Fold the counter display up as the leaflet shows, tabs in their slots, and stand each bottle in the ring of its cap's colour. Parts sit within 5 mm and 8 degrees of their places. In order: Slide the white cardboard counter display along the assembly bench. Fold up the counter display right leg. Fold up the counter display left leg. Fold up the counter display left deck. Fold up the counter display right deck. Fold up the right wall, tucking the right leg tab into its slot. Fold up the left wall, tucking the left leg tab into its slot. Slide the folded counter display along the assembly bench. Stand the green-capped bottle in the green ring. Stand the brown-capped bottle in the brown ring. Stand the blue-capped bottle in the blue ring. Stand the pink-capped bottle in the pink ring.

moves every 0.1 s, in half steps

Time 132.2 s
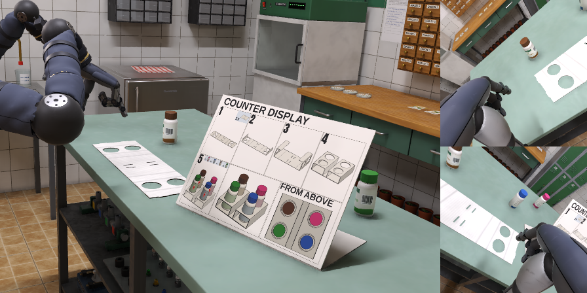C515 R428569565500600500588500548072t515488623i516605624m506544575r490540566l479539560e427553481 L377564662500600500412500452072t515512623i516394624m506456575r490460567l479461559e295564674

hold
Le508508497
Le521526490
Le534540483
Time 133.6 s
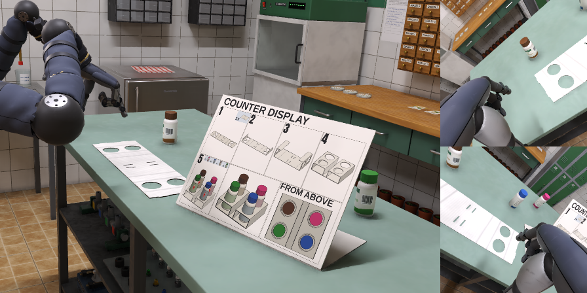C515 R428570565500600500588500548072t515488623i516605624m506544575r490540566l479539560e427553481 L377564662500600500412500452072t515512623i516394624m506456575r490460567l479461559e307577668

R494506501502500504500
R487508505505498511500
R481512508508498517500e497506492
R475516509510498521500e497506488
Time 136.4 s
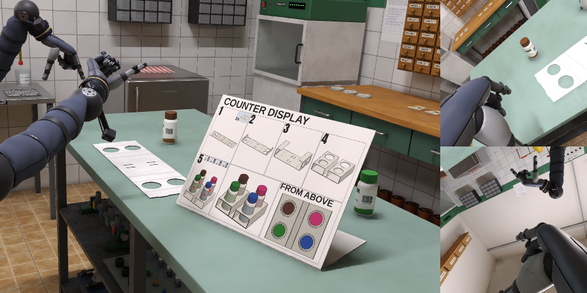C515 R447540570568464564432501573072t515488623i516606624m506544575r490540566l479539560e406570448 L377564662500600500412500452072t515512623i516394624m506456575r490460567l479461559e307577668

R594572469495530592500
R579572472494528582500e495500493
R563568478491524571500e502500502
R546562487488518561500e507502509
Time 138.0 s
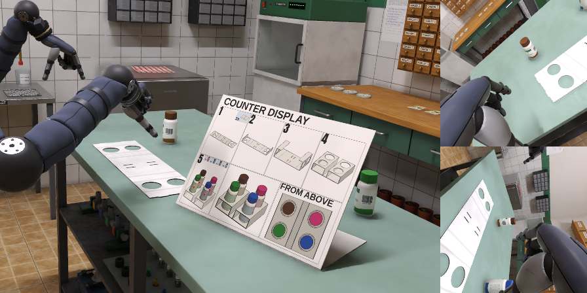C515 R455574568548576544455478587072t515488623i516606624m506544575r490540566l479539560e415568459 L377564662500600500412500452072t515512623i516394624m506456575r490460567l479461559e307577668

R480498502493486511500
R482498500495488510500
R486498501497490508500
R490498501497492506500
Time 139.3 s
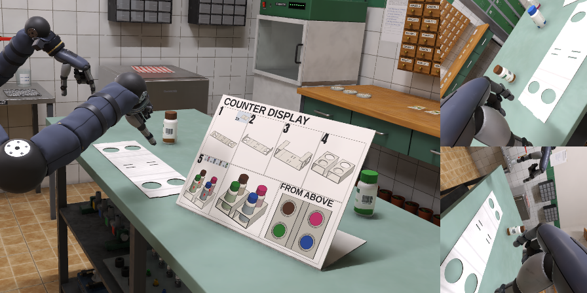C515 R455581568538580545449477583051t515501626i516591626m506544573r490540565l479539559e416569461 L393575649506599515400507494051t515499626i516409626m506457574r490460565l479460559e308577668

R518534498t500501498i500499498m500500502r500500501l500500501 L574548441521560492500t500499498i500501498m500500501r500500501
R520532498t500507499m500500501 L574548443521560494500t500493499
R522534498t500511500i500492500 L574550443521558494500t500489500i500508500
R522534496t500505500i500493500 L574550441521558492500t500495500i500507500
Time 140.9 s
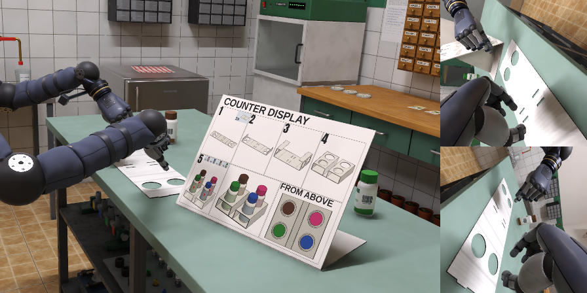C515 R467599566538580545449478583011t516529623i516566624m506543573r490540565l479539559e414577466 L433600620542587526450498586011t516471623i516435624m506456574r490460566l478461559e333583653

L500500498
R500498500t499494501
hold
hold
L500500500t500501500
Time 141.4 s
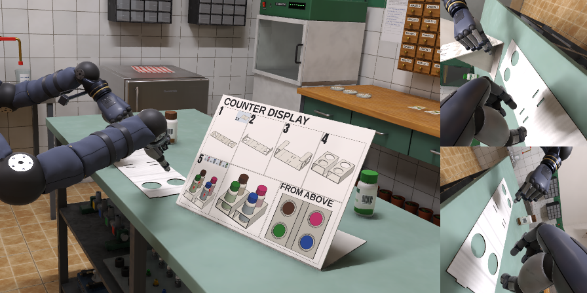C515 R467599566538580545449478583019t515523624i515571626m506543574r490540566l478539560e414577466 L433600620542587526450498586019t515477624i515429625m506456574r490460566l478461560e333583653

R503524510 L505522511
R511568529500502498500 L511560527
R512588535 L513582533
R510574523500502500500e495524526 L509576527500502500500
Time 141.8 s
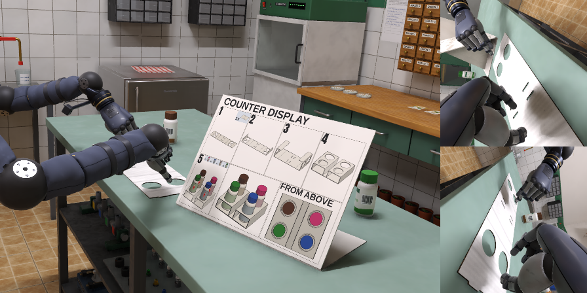C515 R468611570539580545449478583019t515523624i515571626m506543574r490540566l478539560e413582471 L435611625542587526450498586019t515477624i515429625m506456574r490460566l478461560e331586652

R490542503 L489552509505502490500
R461518486 L457526490514502477500
R440510480t504499501 L432520481519502468500
R434506481t506498501 L426520478522502466500
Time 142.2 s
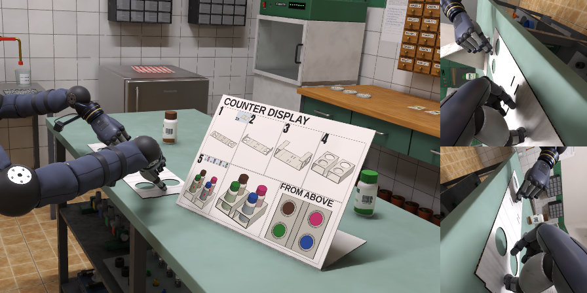C515 R464615570540580545450478584018t510524624i515571626m506543574r490540566l478539560e410583466 L431616625552579531451499587020t514477624i514429625m506456574r490460566l478461560e319592654

R433506483t508498501 L428520479522502466500
R435506483t509498501 L428522477521502468500t502501500
R435506483 L426522476523502468500
R435508485t510498501 L426522476523502468500i502502500
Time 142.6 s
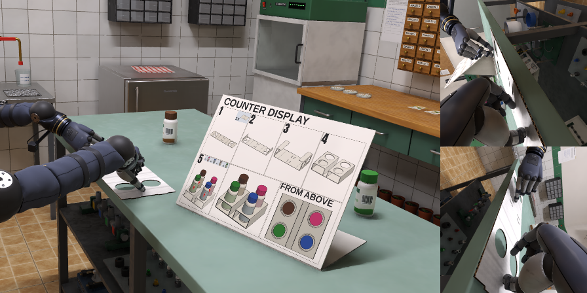C515 R449615566541580545450478584019t511523624i515571626m506543574r490540566l478539560e405582457 L415617620574553542451499587020t514478624i514428625m506456574r490460566l478461560e297600652

R449510489 L441520484517502476500
R474510495500500504500t511498501 L471516493509500491500t502500500
R492510499 L492514499t503500500
Rt511498500 Li503503500
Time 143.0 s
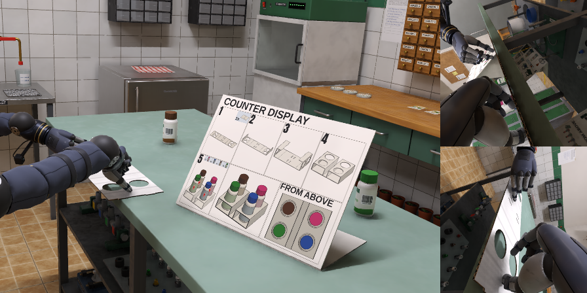C515 R442615564541579545450478584019t512523624i515571626m506543574r490540566l478539560e403581453 L408617618580539545452498588021t514478624i514428625m506456574r490460566l478461560e286603648

Rt512498500
Rt512497500 L500514502t501499500i501502500r500500499l501500499
L504514504m500500499
R496510500t513497501 L505514507r500500498
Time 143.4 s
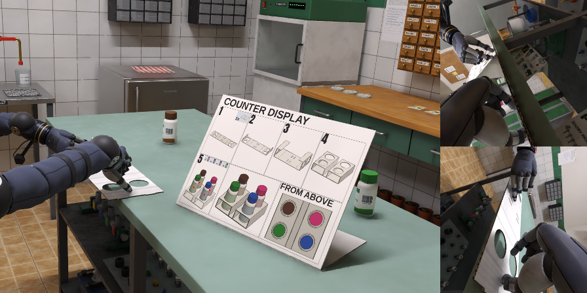C515 R442615564541579545450478584020t513523624i515571626m506543574r490540566l478539560e403581453 L408617618580539545452499588020t514478624i514428625m506456574r490460566l479461559e286603648

R496508500500502504500 L509512509500500504500i501501500m500500498l500500499
Rt514498501
L507512507502500504500
Rt512498500
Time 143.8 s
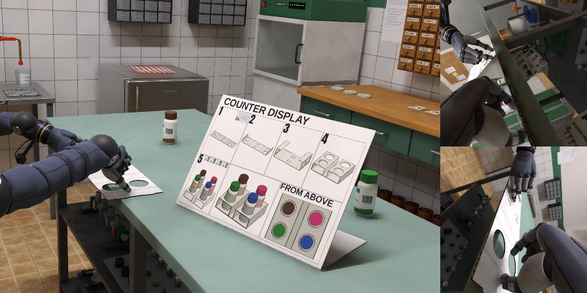C515 R442614564541579545451478584020t515522625i515571626m506543574r490540566l478539560e403581453 L409617618581539544453498588020t514478624i514429625m506456572r490460565l479461558e287602649

hold
hold
R496494500t512498500
R490480497500500500500
R472486483502502478500
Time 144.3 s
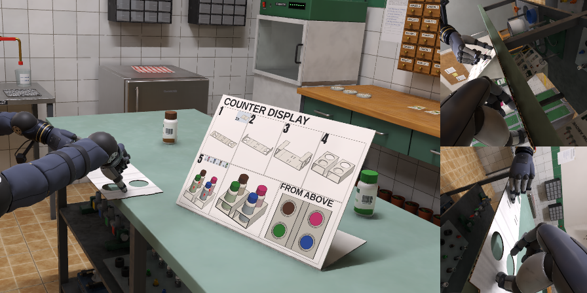C515 R441613564541579545451478584021t525521624i515571626m506543574r490540566l478539560e403580452 L409617618581539544453498588020t514478624i514429625m506456572r490460565l479461558e287602649

R447498468507504454500t495501500
R432506461510504445500t490502500e433492429
R435506463509504447500t490502500e420516441
R443510466509504451500t494501500e408532452
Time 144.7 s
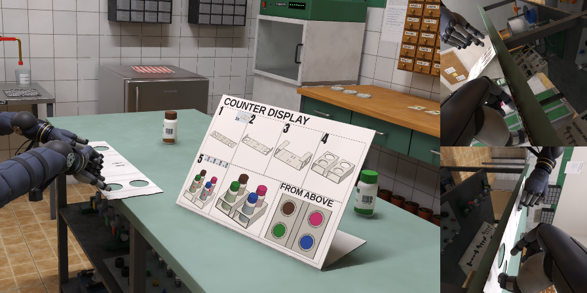C515 R430612556567557547448492585020t518522624i515571626m506543574r490540566l478539560e391579438 L409617618581539544453498588020t514478624i514429625m506456572r490460565l479461558e287602649

R462514474524508466500e409534465
R484518480540510486500e416534477
R500522484550508501500e431534491
R507526487556508508500e449534503
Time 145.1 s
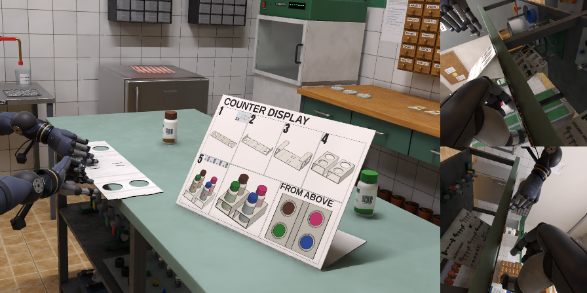C515 R425614552577534554451477584020t515522624i515571626m506543574r490540566l478539560e374585433 L409617618581539544453498588020t514478624i514429625m506456572r490460565l479461558e287602649

R509526489557510512500e464538514
R513526491559510512500e471544525
R511526493559510510500e474552536
R513524495557508510500e477556544
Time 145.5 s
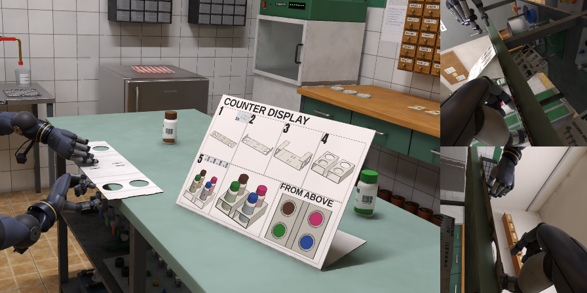C515 R426618550579516560460439569020t515522624i515571626m506543574r490540566l478539560e367594438 L409617618581539544453498588020t514478624i514429625m506456572r490460565l479461558e287602649

R533516511534506503500e499546548
R559506534504504496500e528530545
R551500535478502484500
R520500520456502473500
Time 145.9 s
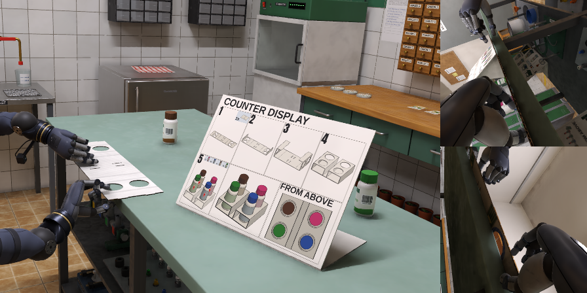C515 R435620555581508559460435564020t515522624i515571626m506543574r490540566l478539560e371601446 L409617618581539544453498588020t514478624i514429625m506456572r490460565l479461558e287602649

R499500508447502466500
R495498506447502466500
R499494506447502468500
R502490504445500468500
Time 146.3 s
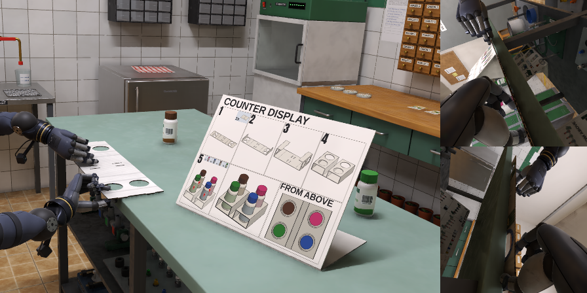C515 R435619556584510554450475583020t516522624i515571626m506543574r490540566l478539560e372597442 L409617618581539544453498588020t514478624i514429625m506456572r490460565l479461558e287602649

R499488506445500468500
R497488508445500468500
R493490513443500470500t497501500
R488492519445500472500
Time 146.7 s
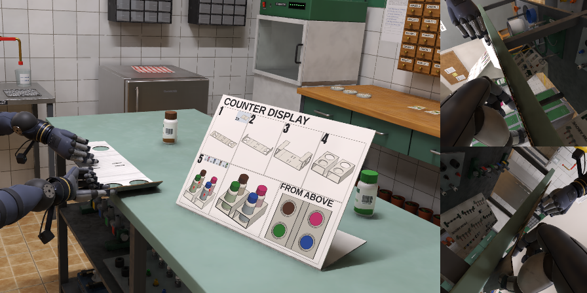C515 R434616556586510550449516585020t518522625i514570625m506543574r490540566l478539560e377592440 L409617618581539544453498588020t514478624i514429625m506456572r490460565l479461558e287602649

R483494530456500477500t496501500i501502500e525516531
R477496544473500487500t495501499i501505500e511536545
R475502548504500504500t494502499i500507500e490540537
R480506540534500520500i500508501e467538523
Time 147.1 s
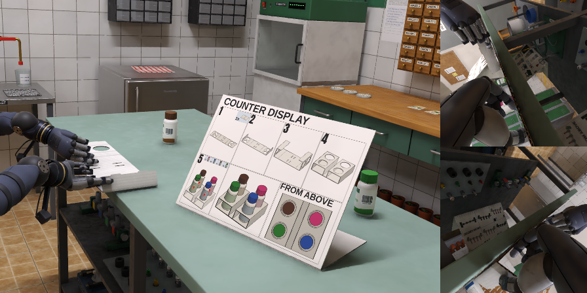C515 R430614563588511547453541578021t515520625i516568625m506543574r490540566l478539560e380597447 L409617618581539544453498588020t514478624i514429625m506457572r490460565l479461558e287602649

R485510527551500529500i500506501e453534511
R490510519557498532500t501504499i500501500l500500499e451530509
R495510514557498534500t503503500i500498500m500500499r500500499
R497510512555500532500i500497500
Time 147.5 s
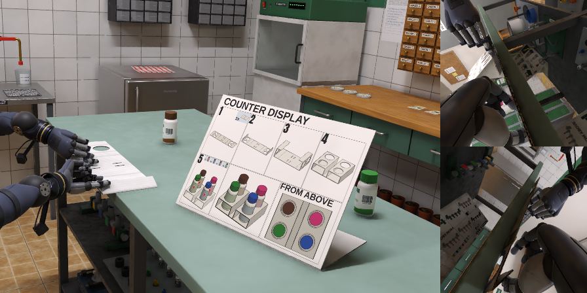C515 R427616568585511552448498585023t512520624i516573625m506543574r490540566l478539559e371603449 L409617618581539544453498588020t514478624i514429625m506457572r490460565l479461558e287602649

R497508508538500522500r500500498l501500499
R500506504517500510500m500500499
hold
Rt504502500i499500500m500500501r500500502l500500501
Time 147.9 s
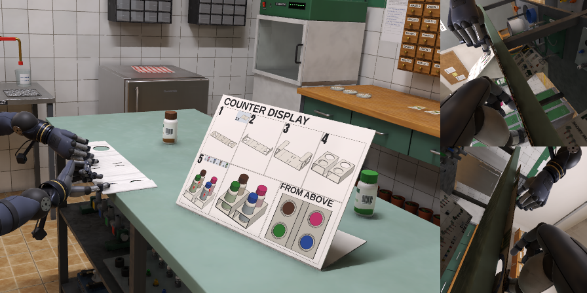C515 R427616569584509554449479583022t511520624i516571626m506543572r490540564l479539558e368605450 L409617618581539544453498588019t514477624i514429625m506457572r490460565l479461558e287602649

Rt505503500r500500502
R504502500487500493500t506503500
R506500497468500483500t506504500
R509496495458500478500t506503500
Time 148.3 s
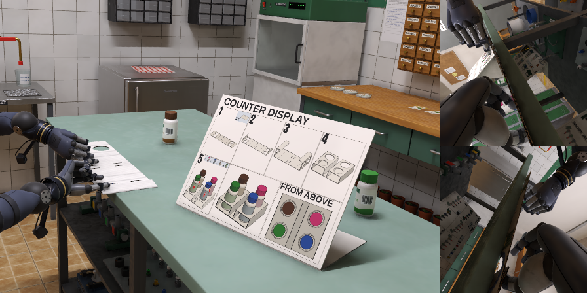C515 R428616568585510552448496585019t515523624i515571626m506543573r490540566l479539559e370604449 L409617618581539544453498588019t514477624i514429625m506457572r490460565l479461558e287602649

R509494491456500475500
R512494485456500475500
R516494480460500478500
R523496470477500488500t501500500 L502498504
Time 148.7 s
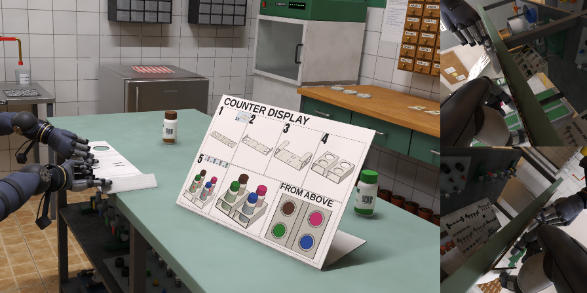C515 R430614564587510549450530581018t518524624i515571626m506543573r490540566l479539559e378598446 L409617618581540544453498588020t514477624i514429625m506457572r490460565l479461558e287602649

R526500458496500500500t500499500 L499480506
R491502453509500507500t498499500 L470476521504498496500
R444498454513500507500t497499500 L430486537509500487500m500500502r500500502l500500501
R424494500520502516500 L401498548512500483500
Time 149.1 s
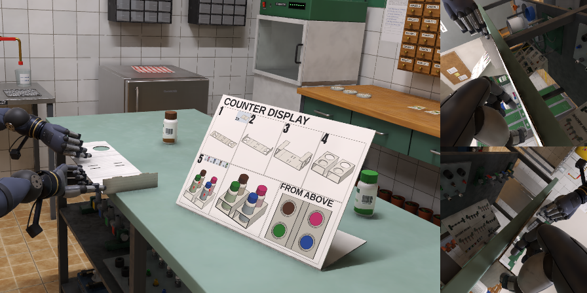C515 R425615555586512550449523583019t516523624i515571626m506543574r490540566l479539559e373592438 L400614624582534546452497588019t515477624i515429625m506457573r490460565l478461559e279598652

R434492560527504529500 L396500552512500481500r500500501
R466494597521504532500 L402504552512500483500
R493496604507502527500e522566597 L406506551510500483500
R504494601498500522500e538554604 L427506543496498478500
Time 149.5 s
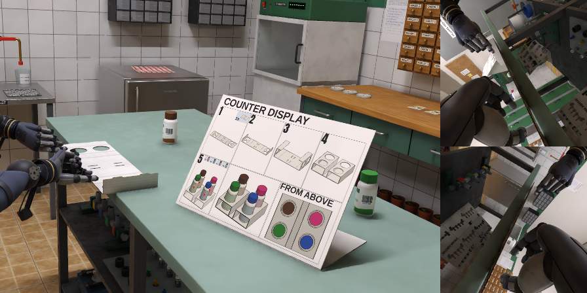C515 R419614575584524549449502586019t515523624i515571626m506543574r490540566l479539559e369606452 L379614635586520547452498588019t515477624i515429625m506457574r490460566l478461559e253588649

R504492599496498520500e539544607 L456510534475498473500
R517500592490498519500 L477514530459498470500
R534510584484500520500 L489516527451496467500e492532457
R529522553486500515500 L494516523449496467500e504536460
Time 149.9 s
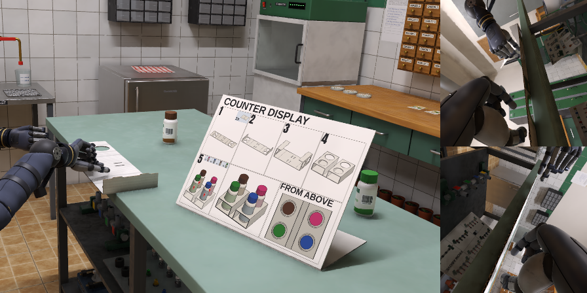C515 R424615593579539547449502586019t515523624i515571626m506543574r490540566l479539559e380612474 L375617641589515543454535582019t515477624i515429625m506457574r490460566l478461559e245591639

R512530519 L494516519449498467500
R498524500 L490516517449498467500
R498512496 L492514517451498467500
Rt501499500 L521510528472498481500
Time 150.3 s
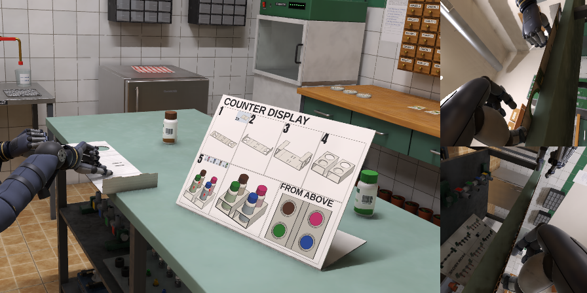C515 R424618594579540547448502586019t514523624i514571625m506543574r490540566l479539559e381612477 L373620644591508540466571562019t515477624i515429625m506457574r490460566l478461559e248599632

R500512498i501499500 L554506538498498498500
L553500528525498513500
L527500507544498523500
Ri502500500 L506498497555498530500
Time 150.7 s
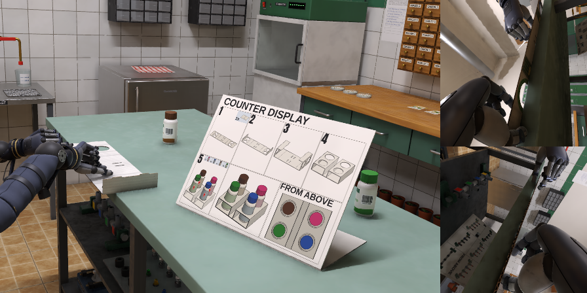C515 R424618595579540547448502585020t514523624i514571625m506543574r490540566l479539559e381612477 L382620649590509543459552575019t515477624i515429625m506457574r490460566l478461559e255601636

L503496494557498530500
Rt502499501 L502494496555500532500
L502490496553500532500
L505488494553500532500t499500500
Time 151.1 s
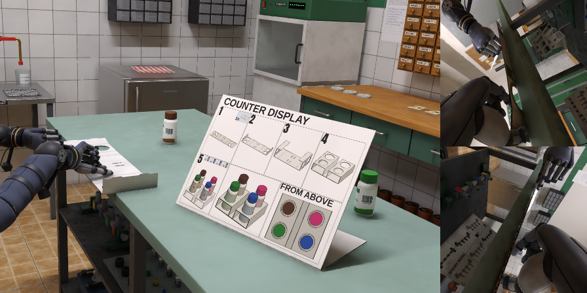C515 R424617595579539547448502586020t514523625i514571625m506543574r490540566l479539559e381612477 L382618648587510548451508587020t517478624i515429625m506457574r490460566l478461559e252592644

L507488491555500534500
Ri502499500 L511488487555500534500
Rt502500500 L514490481553500534500t497499500i501498501
Rt503500500 L519494470542500526500
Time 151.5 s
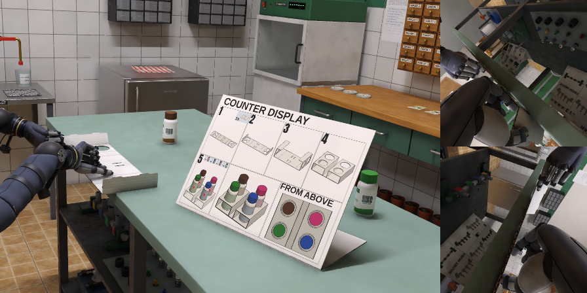C515 R424617595579539547448502586020t514522625i515571625m506543574r490540566l479539559e381612477 L384615646585510552454463581018t517478624i515434625m506457574r490460566l478461559e257582656

Ri503500501 L524496458524500517500t495499500i500494501
L527502455494502499500
L524506460464502480500i500493501
L517508472449502469500i500493501
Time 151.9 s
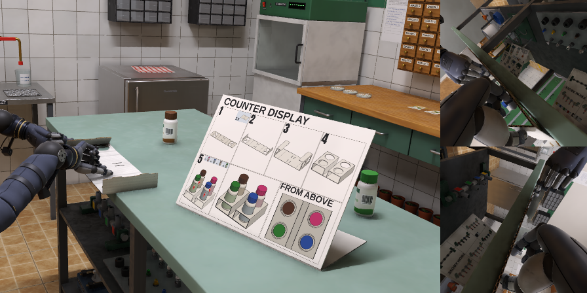C515 R424617595579539547448502586020t515522625i515571626m506543574r490540566l479539559e381612477 L388615637585511551453474584023t513480625i515428626m506457574r490460566l478461559e262587656

Ri502500500 L512508481445500466500t499495499i500497500
L509510489443500466500i500501499
Rt502500499 L507510491445500468500t501495499
L505506494462500478500t503495500i500502500
